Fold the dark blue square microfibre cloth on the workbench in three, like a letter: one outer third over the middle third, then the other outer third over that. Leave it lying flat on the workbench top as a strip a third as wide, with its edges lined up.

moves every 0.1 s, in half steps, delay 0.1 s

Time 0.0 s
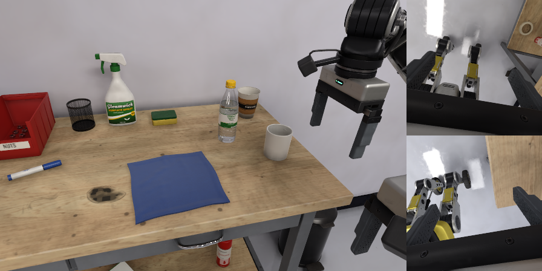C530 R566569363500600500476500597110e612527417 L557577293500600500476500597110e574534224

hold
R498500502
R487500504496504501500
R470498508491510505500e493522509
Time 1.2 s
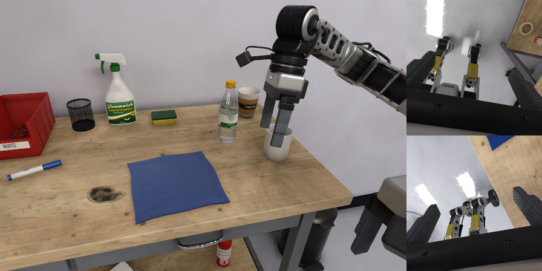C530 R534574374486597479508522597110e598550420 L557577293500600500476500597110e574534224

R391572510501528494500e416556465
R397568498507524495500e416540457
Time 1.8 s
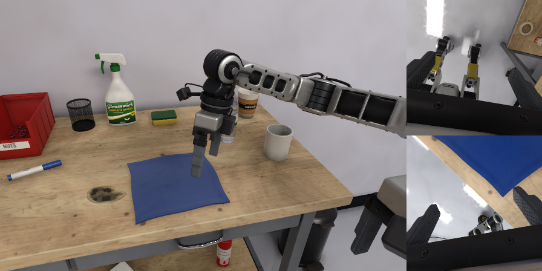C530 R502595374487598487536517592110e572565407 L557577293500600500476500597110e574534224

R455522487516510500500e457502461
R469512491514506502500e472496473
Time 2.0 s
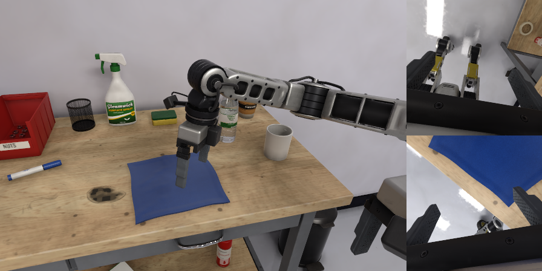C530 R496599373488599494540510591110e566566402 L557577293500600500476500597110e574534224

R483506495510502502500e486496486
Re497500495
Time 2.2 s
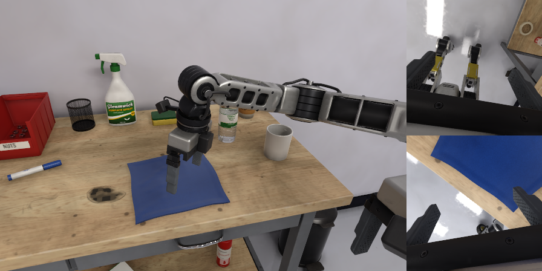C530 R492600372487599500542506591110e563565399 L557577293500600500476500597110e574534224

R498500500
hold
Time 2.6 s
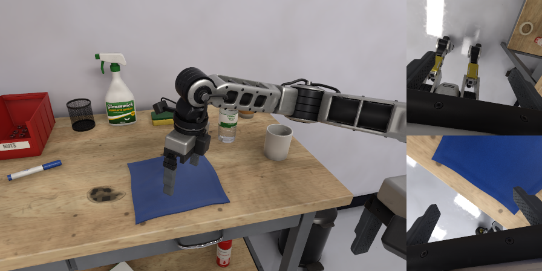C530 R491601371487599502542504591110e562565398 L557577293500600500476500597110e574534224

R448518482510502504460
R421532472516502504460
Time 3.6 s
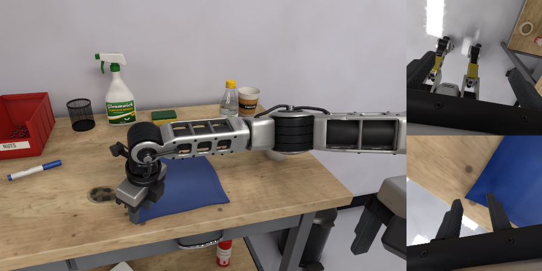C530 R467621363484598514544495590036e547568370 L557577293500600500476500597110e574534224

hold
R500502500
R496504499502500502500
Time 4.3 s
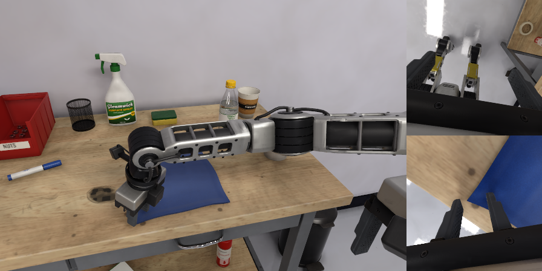C530 R466623363480597515544495589036e547569370 L557577293500600500476500597110e574534224

R496510499502500502500
R498510500
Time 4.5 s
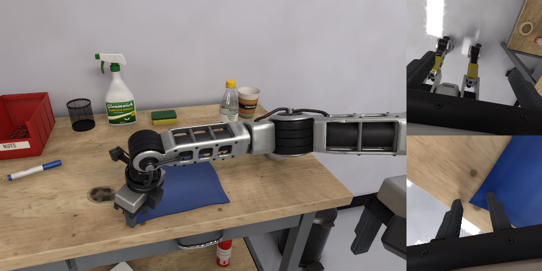C530 R465624362479596516544495589036e547570370 L557577293500600500476500597110e574534224

R500512500
R500512500
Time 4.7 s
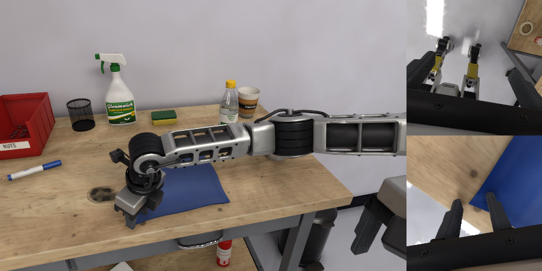C530 R465625362479596516544495589036e547570370 L557577293500600500476500597110e574534224

R500512500
R500512500
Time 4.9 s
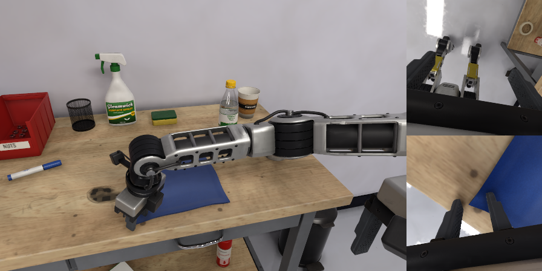C530 R465626362478596516544495589036e547571370 L557577293500600500476500597110e574534224

R500514500
R500520500
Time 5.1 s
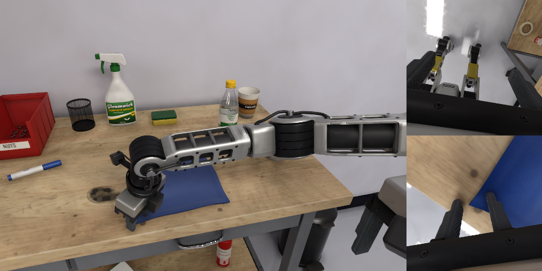C530 R465626362478596517544495589036e547571370 L557577293500600500476500597110e574534224

R498502500
R500502500
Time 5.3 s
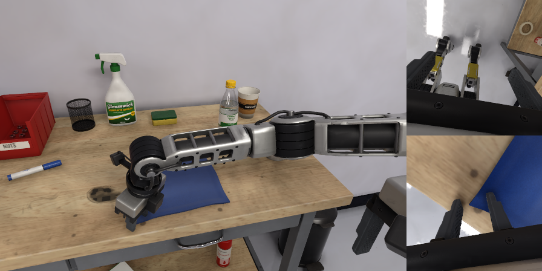C530 R465626362478596517544495589036e547571369 L557577293500600500476500597110e574534224

hold
hold
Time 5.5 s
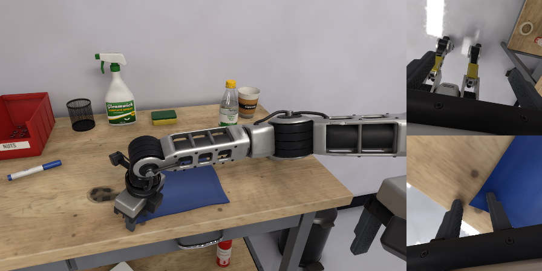C530 R465626362479596517544494589036e547571369 L557578293500600500476500597110e574534224

hold
hold
R501504504
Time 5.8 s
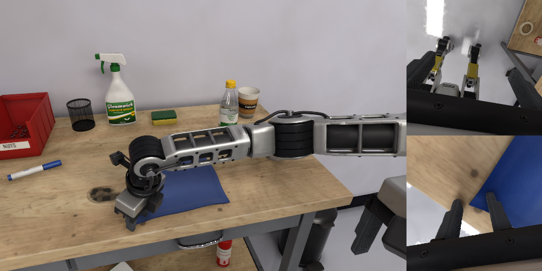C530 R465626362478596517544495589036e547571370 L557577293500600500476500597110e574534224

R503506507500500500491
R506506511
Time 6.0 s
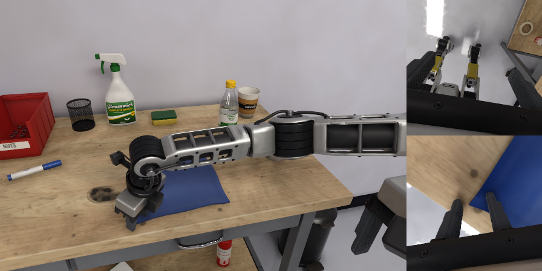C530 R465626363478596517544495589032e547571370 L557577293500600500476500597110e574534224

R506506511498500500490
R506506513
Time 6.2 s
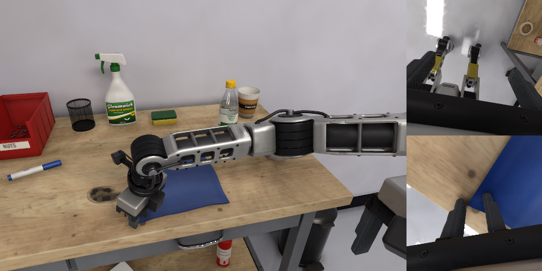C530 R466626364478596517544494589017e547571371 L557577293500600500476500597110e574534224

R506506511500500498492
R506506513
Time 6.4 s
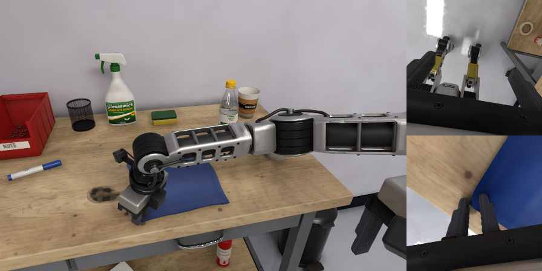C530 R466626365478596516544495589008e548571373 L557577293500600500476500597110e574534224

R504508511500500500495
hold
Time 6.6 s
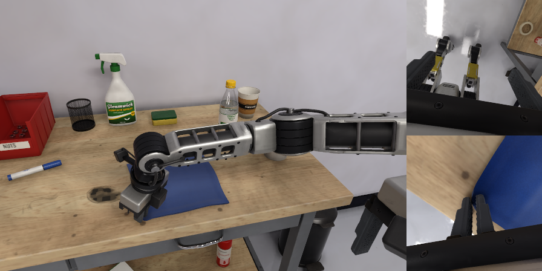C530 R466626365478596516544495590002e548571373 L557577293500600500476500597110e574534224

R503508507
hold
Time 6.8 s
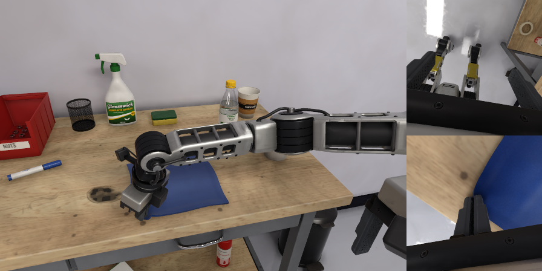C530 R467626366478596516544495590002e549572374 L557577293500600500476500597110e574534224

R501508504
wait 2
R508498515498504498500
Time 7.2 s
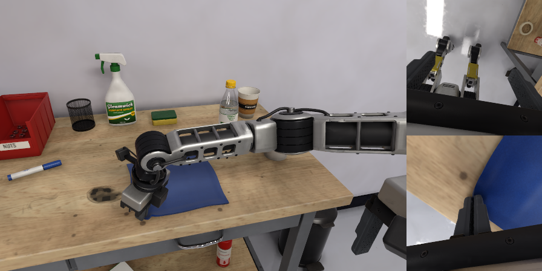C530 R467626366478596516544495590002e549572375 L557577293500600500476500597110e574534224

R516486527494506497500
R522474538492508499500
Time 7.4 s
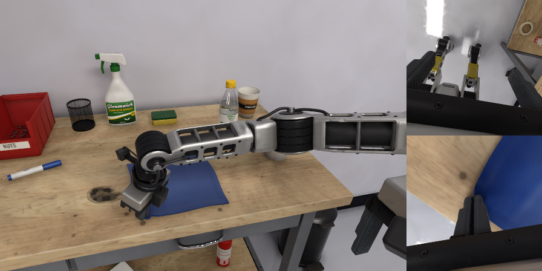C530 R467626367479596516545495589002e549571375 L557577293500600500476500597110e574534224

R526466540490512498500
R534468544488524498500
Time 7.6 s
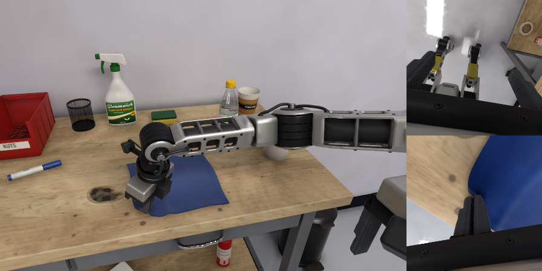C530 R469623371479597514547498588002e551571380 L557577293500600500476500597110e574534224

R537476546488536498500
R546486545488546500500
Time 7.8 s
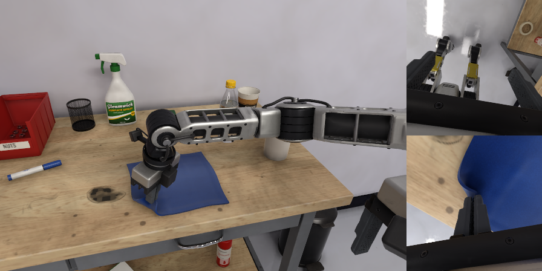C530 R473620375481598511554501584002e554570386 L557577293500600500476500597110e574534224

R550494540486552500500
R554496533486560500500
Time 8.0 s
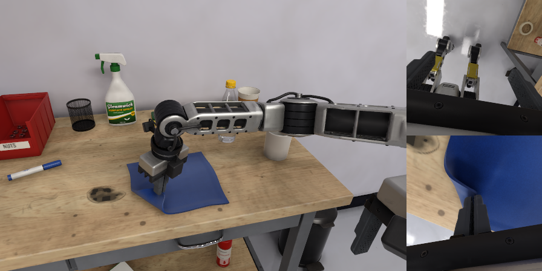C530 R478618380483598510567505574002e557570391 L557577293500600500476500597110e574534224

R557498523488566498500
R557498511488568498500
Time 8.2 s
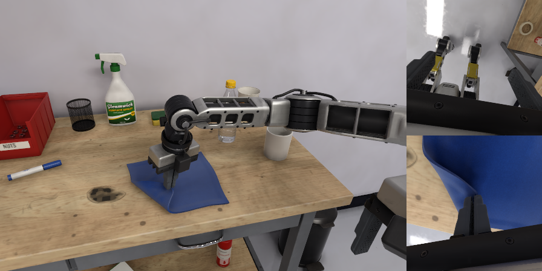C530 R483617384484598508582508557002e562570397 L557577293500600500476500597110e574534224

R557500501488570498500
R549500487488568498500
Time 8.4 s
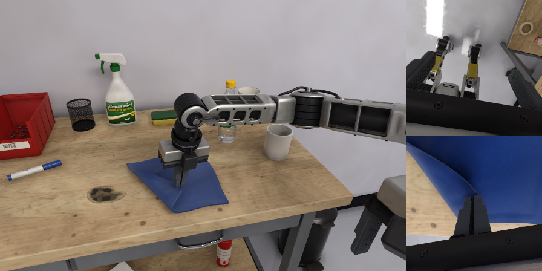C530 R489617385487599508593510535002e566570401 L557577293500600500476500597110e574534224

R538500478488564496500
R520500473491554495500
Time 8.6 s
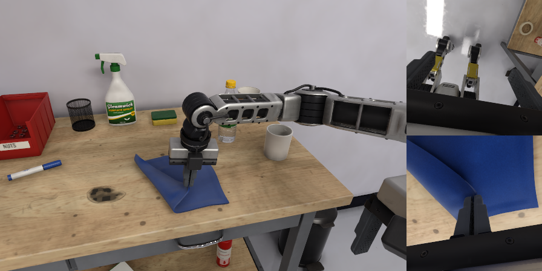C530 R495617384489599507599510510002e569570404 L557577293500600500476500597110e574534224

R508500477493540493500
R500500484495522495500
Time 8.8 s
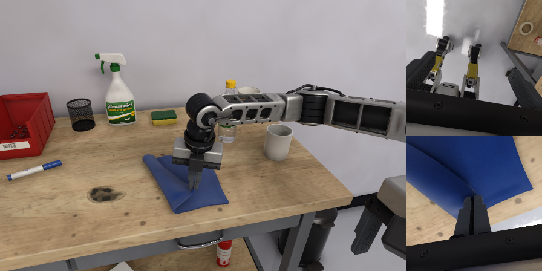C530 R498617382492600505599509489002e569570404 L557577293500600500476500597110e574534224

hold
hold
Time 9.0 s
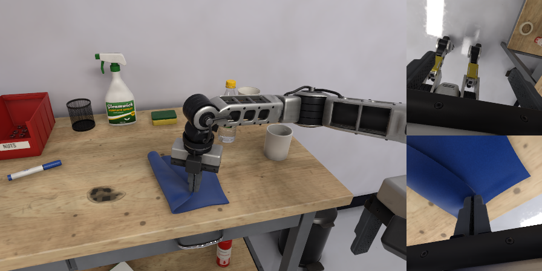C530 R498617380494600504598506479002e568571403 L557577293500600500476500597110e574534224

hold
R487498490500510500500
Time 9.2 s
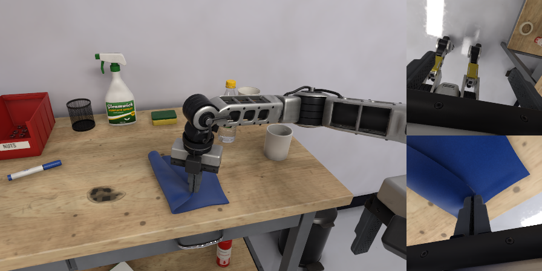C530 R498617380495600503598506479002e568571403 L557577293500600500476500597110e574534224

R477498480498520498500
R474506474496526497500
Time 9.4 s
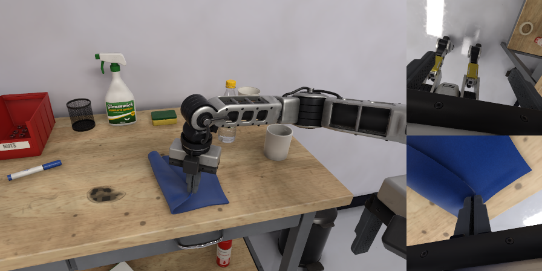C530 R496617378495600503596506474002e567571402 L557577293500600500476500597110e574534224

R479516477495528495500
R492524485497524495500
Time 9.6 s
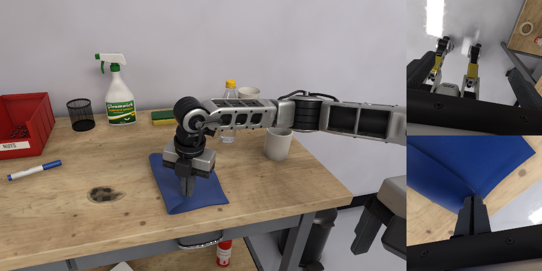C530 R493618375497600502593504465002e564572398 L557577293500600500476500597110e574534224

R501526492497516495500
R505518497
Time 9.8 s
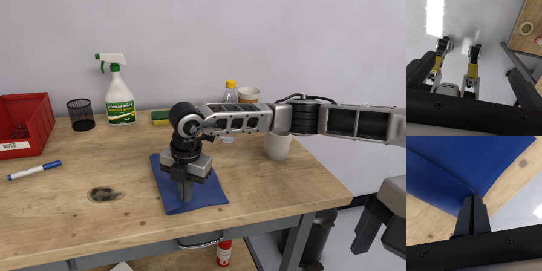C530 R493621374499600501590502457002e562573396 L557577293500600500476500597110e574534224

hold
hold
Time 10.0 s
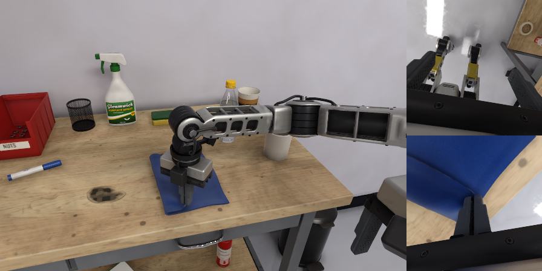C530 R493622374500600500590500456002e562574396 L557577293500600500476500597110e574534224

hold
hold
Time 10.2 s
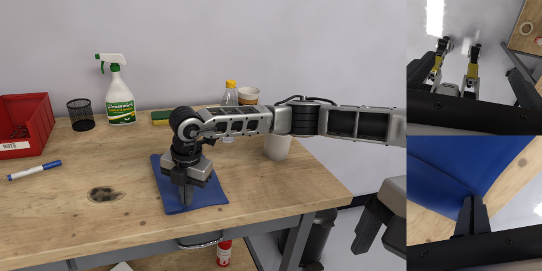C530 R493622374500600500590500456002e562574396 L557577293500600500476500597110e574534224

R500500500500500500512
hold
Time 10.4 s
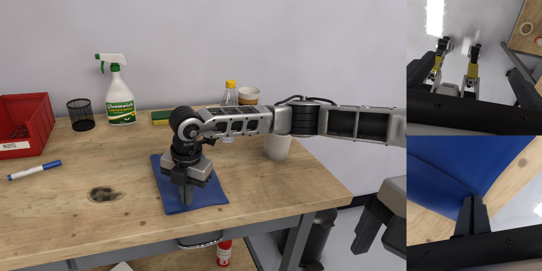C530 R493622374500600500590500456002e562574396 L557577293500600500476500597110e574534224

R500500500500500500525
R500498500
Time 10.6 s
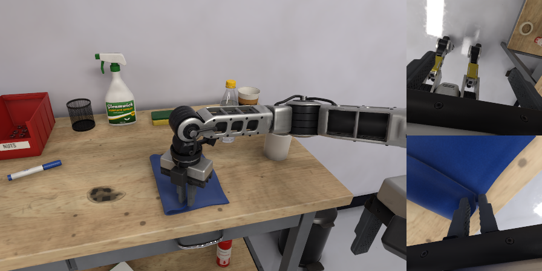C530 R493622374500600500590500456029e562574396 L557577293500600500476500597110e574534224

R500492500
R508480503500488500500
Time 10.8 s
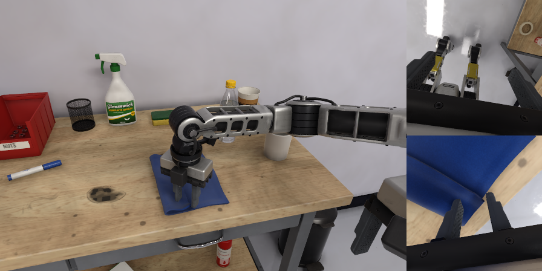C530 R493622374500600500590500456035e562574396 L557577293500600500476500597110e574534224

R521466509500470502503
R538466518499448504500
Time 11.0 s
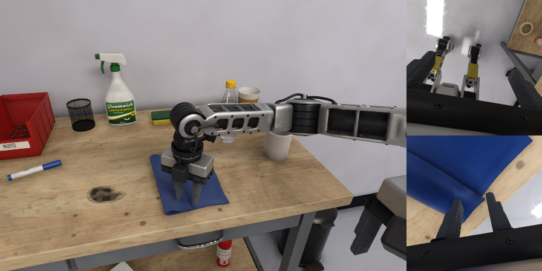C530 R495619374499600500592501462038e562573396 L557577293500600500476500597110e574534224

R557480525499430504500
R568498529501420504500
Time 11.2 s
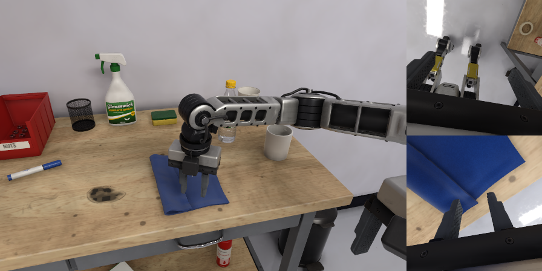C530 R499616376497600500598503482038e566571401 L557577293500600500476500597110e574534224

R570512529501418504500
R561524526500440502500
